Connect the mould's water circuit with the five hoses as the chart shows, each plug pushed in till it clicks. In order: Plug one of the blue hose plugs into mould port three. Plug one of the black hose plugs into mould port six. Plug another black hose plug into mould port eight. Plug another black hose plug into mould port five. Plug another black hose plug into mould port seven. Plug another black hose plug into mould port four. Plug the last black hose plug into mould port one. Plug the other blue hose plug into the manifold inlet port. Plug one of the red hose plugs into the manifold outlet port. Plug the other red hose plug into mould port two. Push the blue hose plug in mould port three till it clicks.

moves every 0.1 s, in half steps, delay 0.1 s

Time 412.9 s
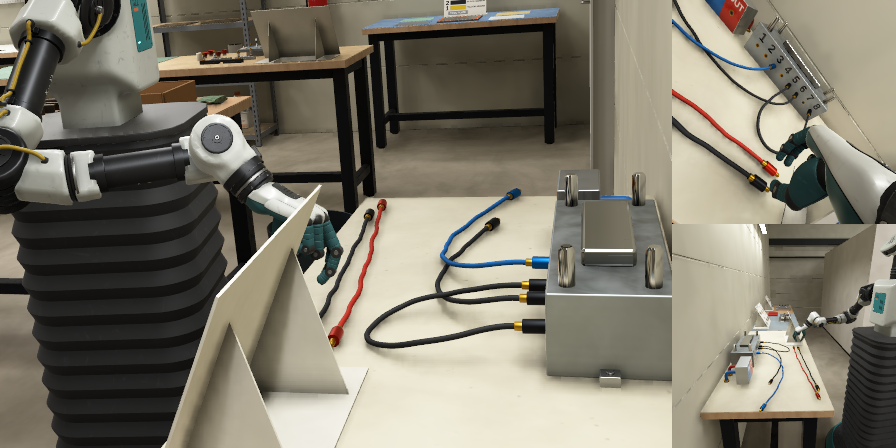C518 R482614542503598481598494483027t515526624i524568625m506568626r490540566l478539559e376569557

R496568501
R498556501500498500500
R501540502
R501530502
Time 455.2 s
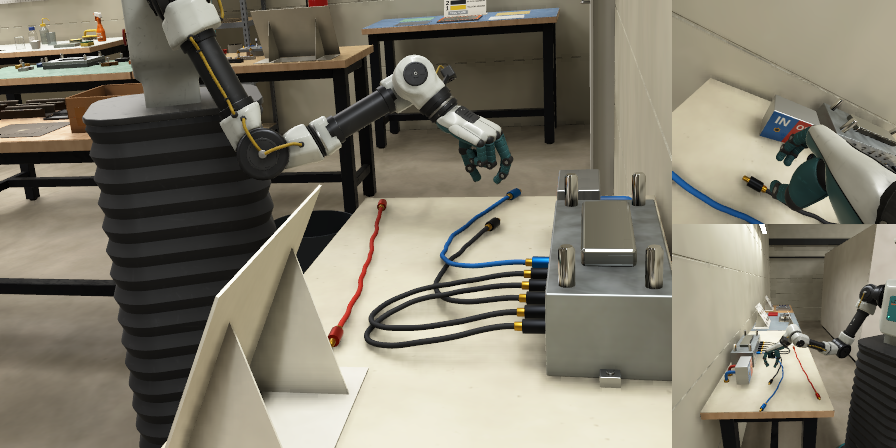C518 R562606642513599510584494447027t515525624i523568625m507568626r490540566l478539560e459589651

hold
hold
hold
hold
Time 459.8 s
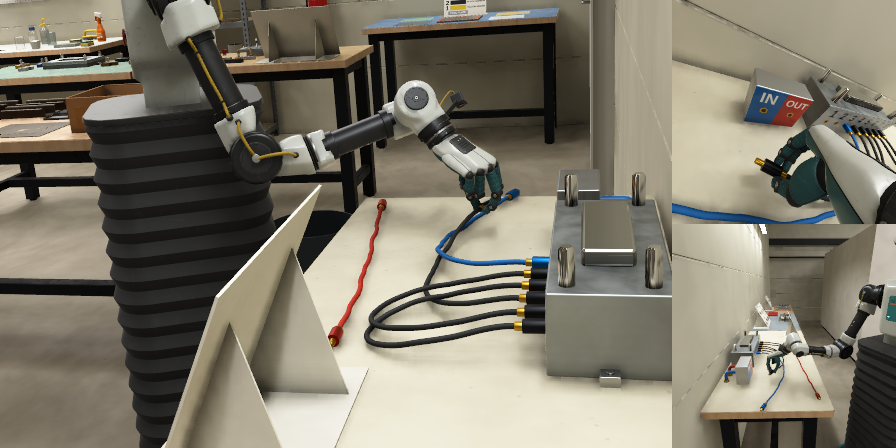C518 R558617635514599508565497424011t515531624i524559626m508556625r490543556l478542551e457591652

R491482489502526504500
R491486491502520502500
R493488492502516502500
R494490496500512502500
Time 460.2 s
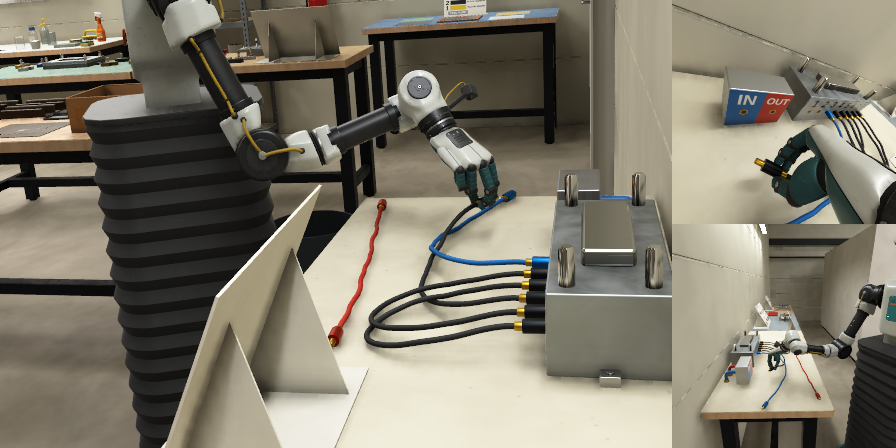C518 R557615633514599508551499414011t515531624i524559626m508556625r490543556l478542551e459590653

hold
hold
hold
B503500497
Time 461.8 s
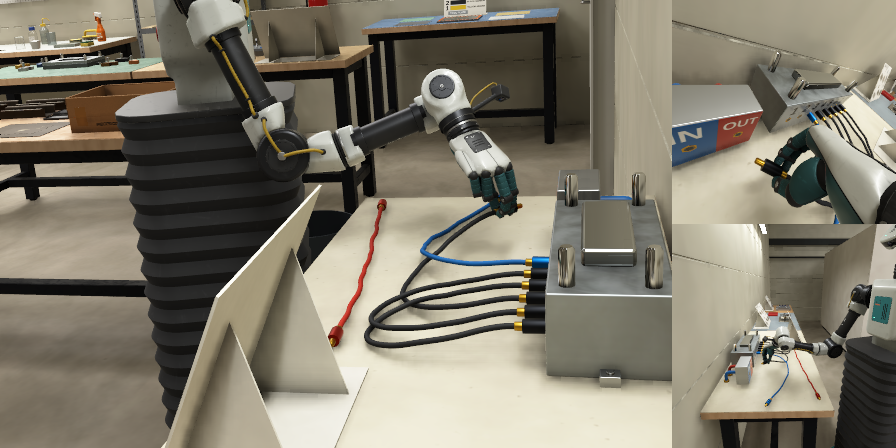C518 R562614614515599505536500407011t515531624i524559626m508556625r490543556l478542551e471590647

hold
hold
hold
hold
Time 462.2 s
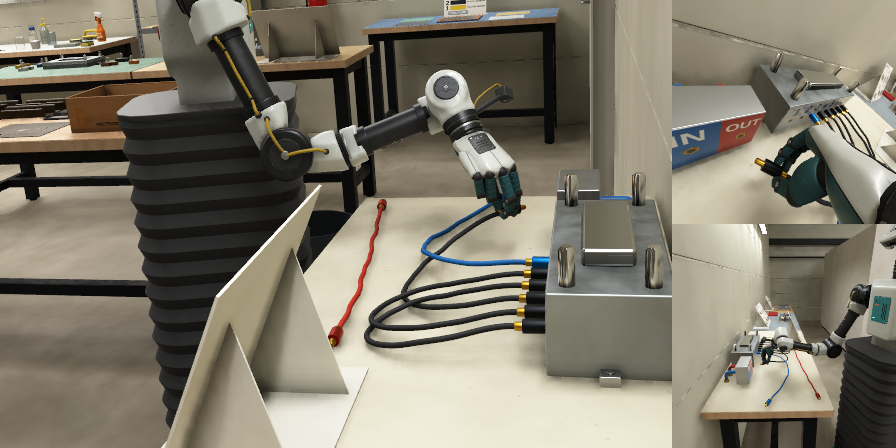C518 R564614614514599505536500407011t515531624i524559626m508556625r490543556l478542551e471589647

R489496484500510500500
R479496466498522502500
R468496445498534502500
R465496438498542502500
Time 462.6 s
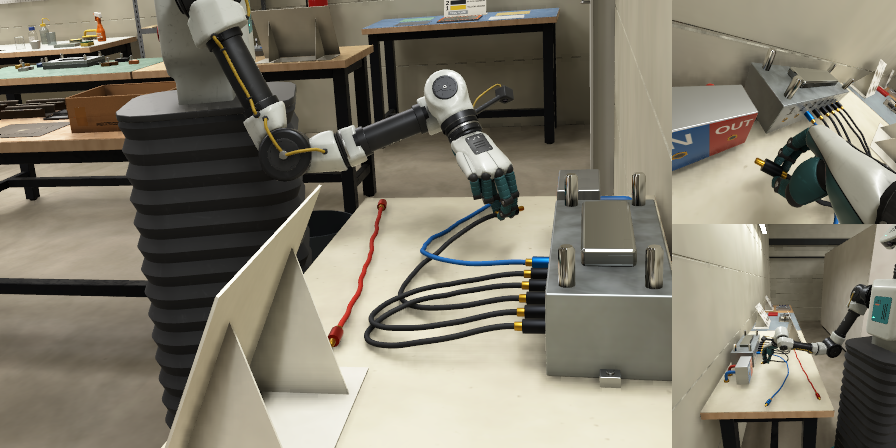C518 R562614610514599504529500404011t515531624i524559626m508556625r490543556l478542551e471589645

R463496432498546502500
R466496434499544504500
R476496442500540502500
R488498453500534502500
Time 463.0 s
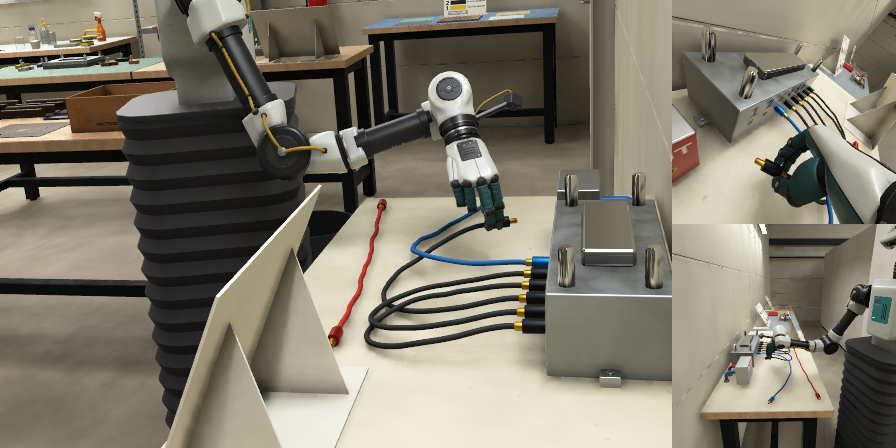C518 R554614595513599499497500400011t515531624i524559626m508556625r490543556l478542551e472586636

R506500468500528502500
R521504481498520502500
R529504490498516500500
R527504494500512500500
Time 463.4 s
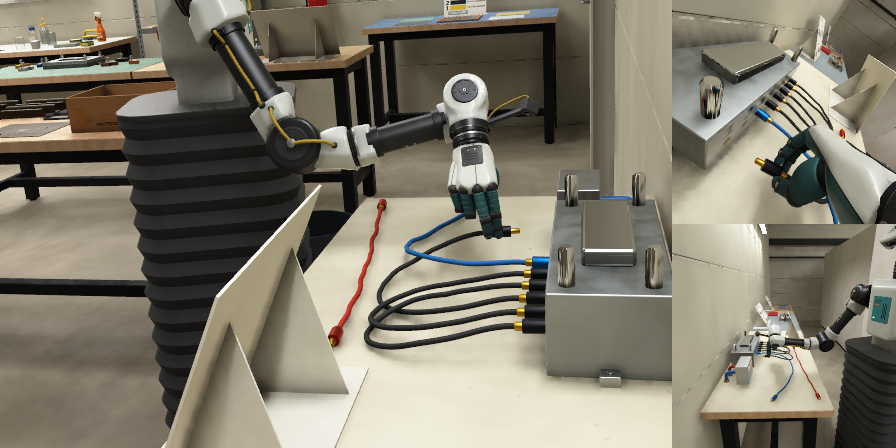C518 R555615589512599497480500402011t515531624i524559626m508556625r490543556l478542551e478583636

R518500496500508500500
hold
hold
hold
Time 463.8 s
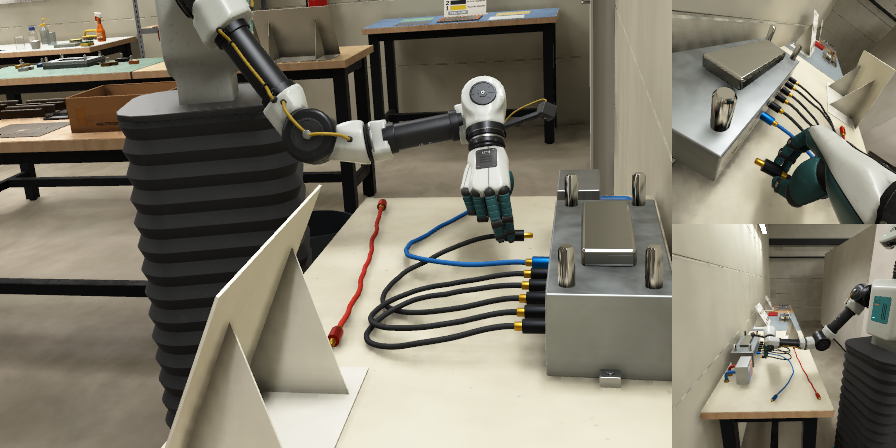C518 R560616588512599497474500403011t515531624i524559626m508556625r490543556l478542551e483580637

hold
R514506497499500494500
R527514492498502490500
R531514492
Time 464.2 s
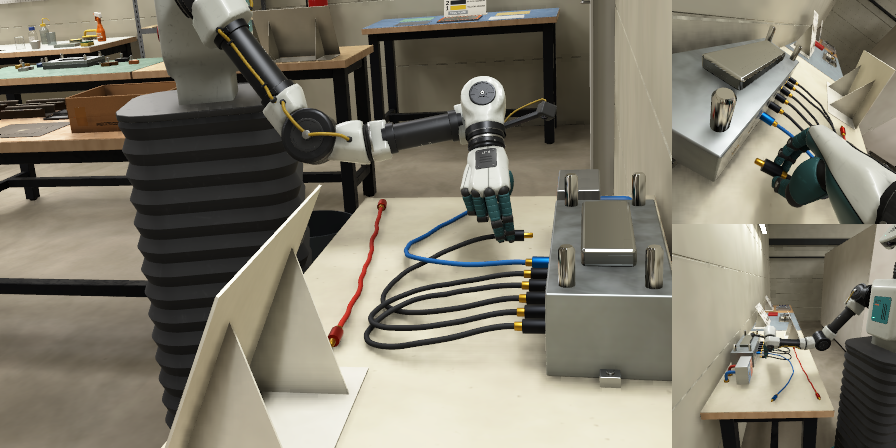C518 R560617588513599496474500403011t515531624i524559626m508556625r490543556l478542551e484580637

R525506495497500495500
R518500498
R512496500
R510494498
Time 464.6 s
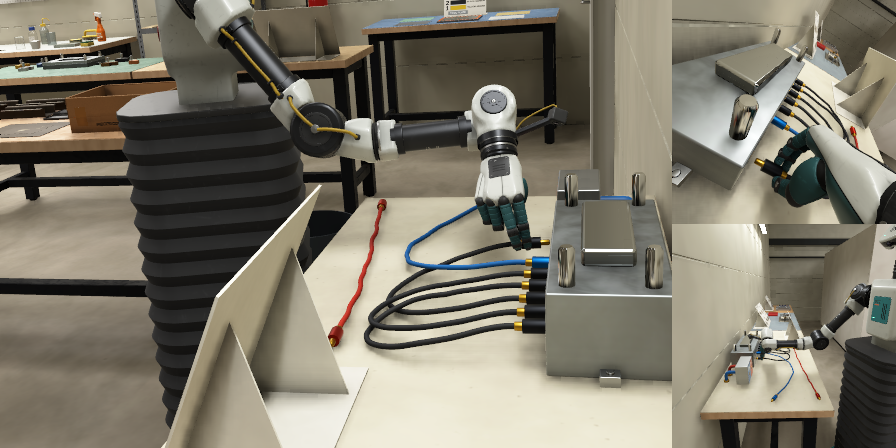C518 R566619586517598495474499404011t515531624i524559626m508556625r490543556l478542551e488578639

R510496498
R510496500
R509494502
R505494503
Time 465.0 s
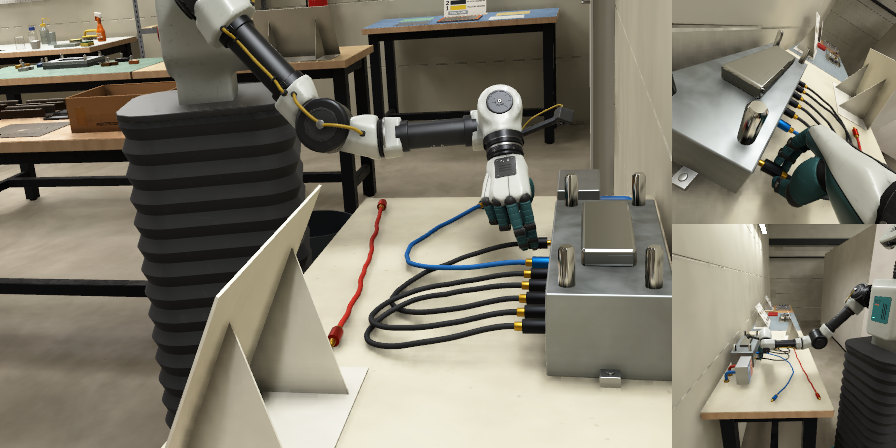C518 R568619585517598495473499404011t515531624i523559626m508556625r490543556l478542551e491576639

hold
hold
R507494503
R511492502
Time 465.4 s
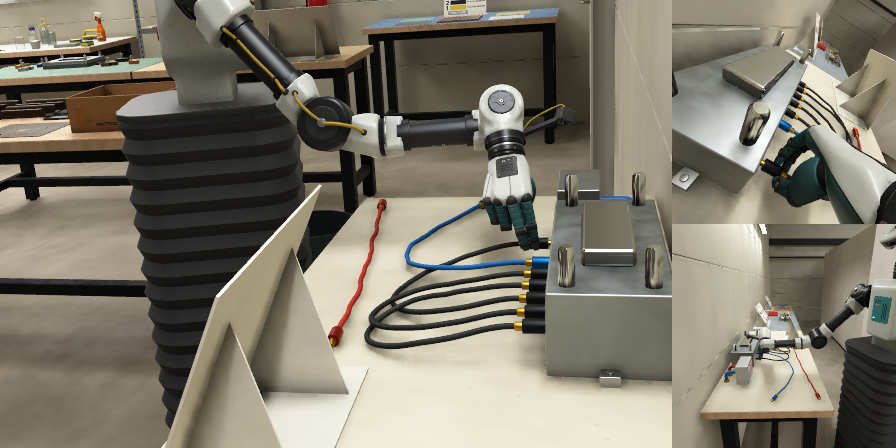C518 R569619585516598495473499404011t515531624i523559626m508556625r490543556l478542551e491575639

R517492503500498500500
R519492502
R519494504
R521490504502498500500
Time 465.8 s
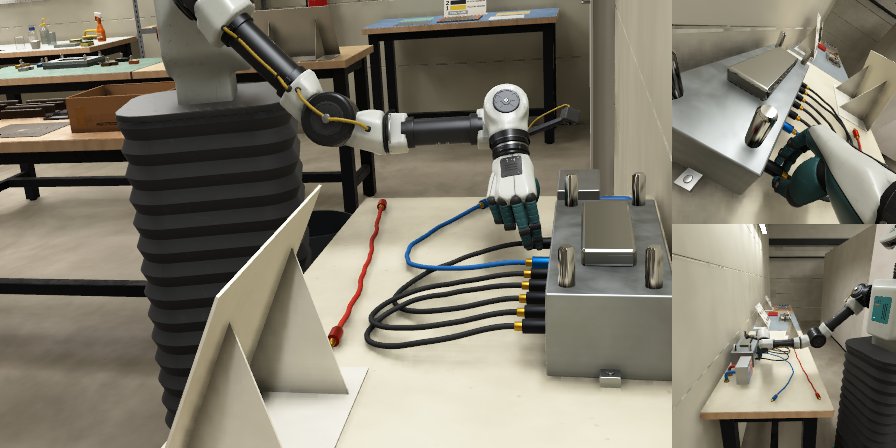C518 R570619585515599495473499404011t514532624i523559626m507556625r490543556l478542551e494573640

R524490505
R526492505
R527494504
R527494504
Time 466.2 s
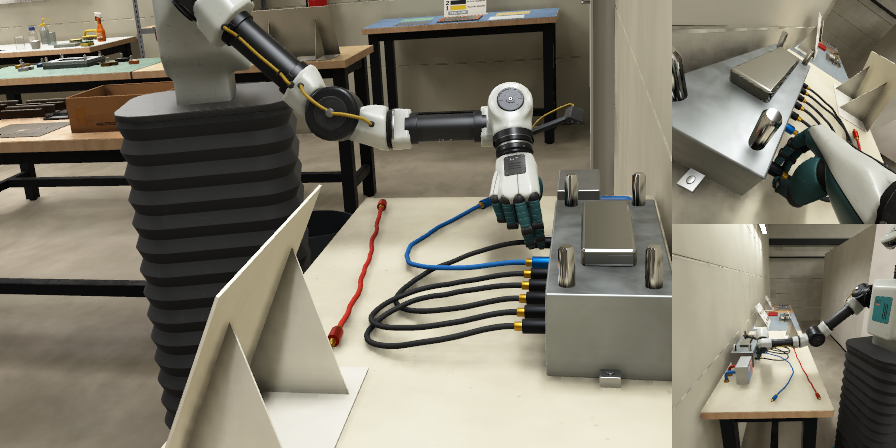C518 R572619585514599496473500404011t514532624i523559626m507556625r490543556l478542551e496571640

R524492505499496496500
R522492506
R515492505
R509494502499500494500
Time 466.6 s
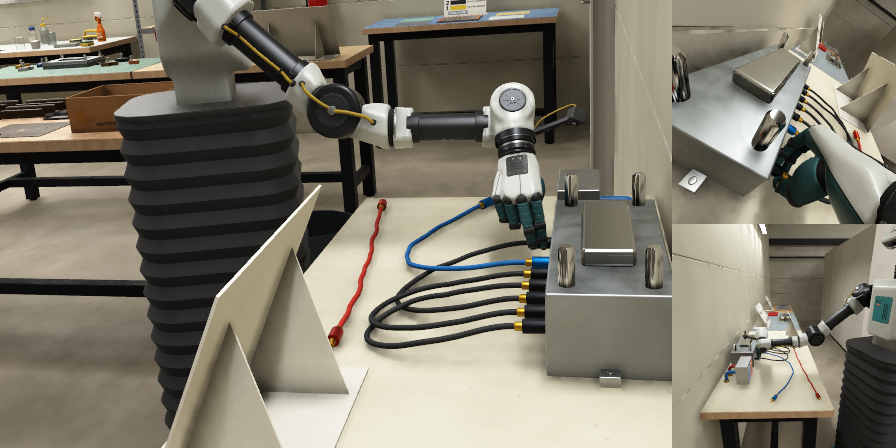C518 R572619585514599495474499404011t513532624i523559626m507556625r490543556l478542551e497571640

R502494502
R498496500
hold
R500496502
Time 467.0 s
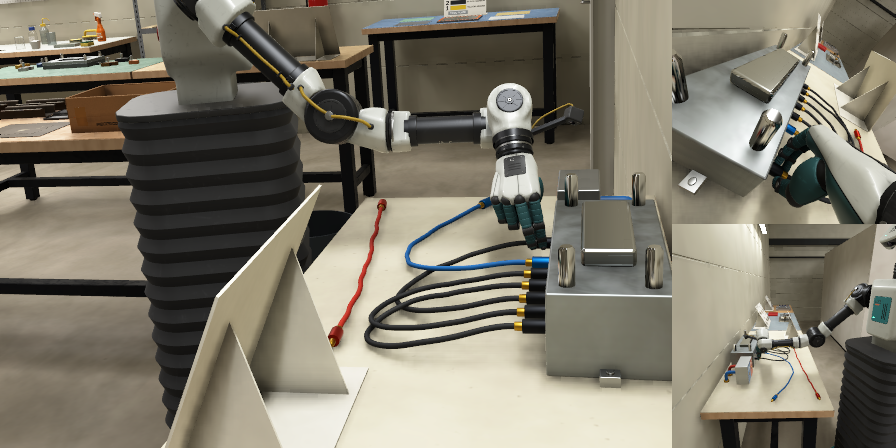C518 R571619585516599495473499404011t514532624i523559626m507556625r490543556l478542551e494573640

R500494502500500498500
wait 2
Rt503523492i498488496m498490495l500500501
Rt502512497i499496498m499499498r500499502l501498502
R500496500t501499500i500505500m499508500r500498507l501498505
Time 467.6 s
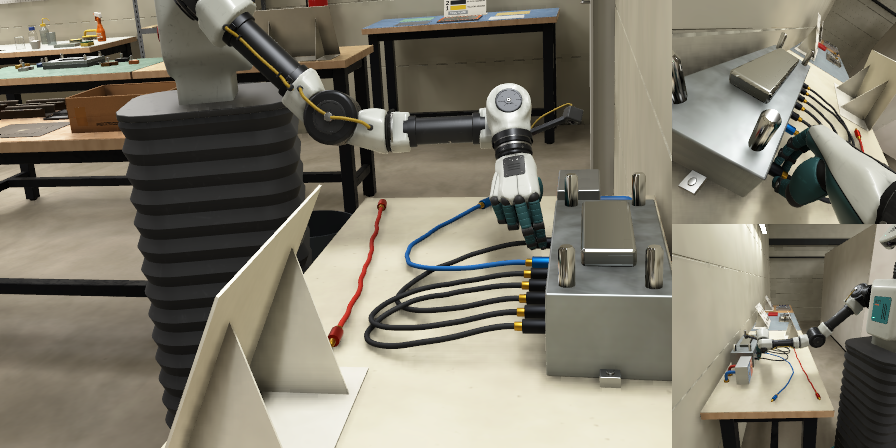C518 R571619585517598495473500404011t514531624i523559626m507556625r490542556l478541551e494573639

Rt501494500i500508499m500511500r500498509l501498507
Rt501494500i501508500m500511501l500499506
Rt501494500r500500504
Rt500498500i500502500m500502500l500500502
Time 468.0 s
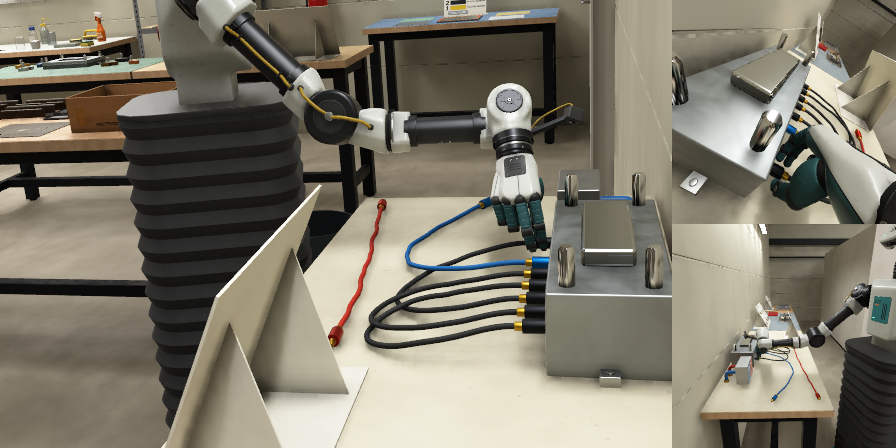C518 R572619584517598495473500404027t515526624i524568625m506568625r490540565l479539559e494573639

hold
R493486504t500501500i500499500m500499500
R489468504
R475446507
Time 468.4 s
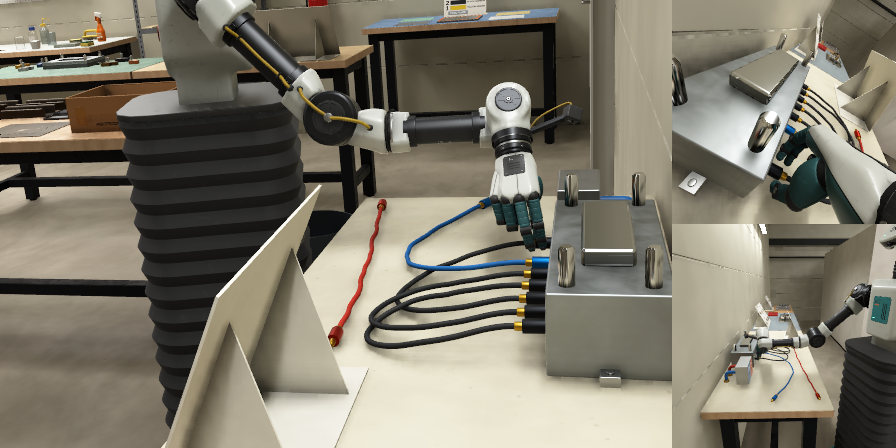C518 R571618585517598495473500404028t515525624i524568625m506568625r490541566l479539560e494573639

R460430512
R448430525500488500500
R448444544500470500500
R455464558498452502500
